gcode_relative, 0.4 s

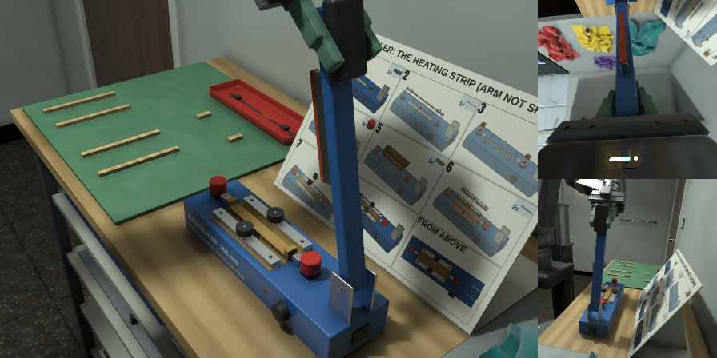R 415 544 371, 76 6 -65, -8 100 0, 39. Base. Camera 816 198 571, -70 45 -55, 53 85 1

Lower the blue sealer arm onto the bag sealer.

G91 G1 X-47.0 Y-3.1 Z-12.5 A0.6 B-7.4 C-0.1 S31.6
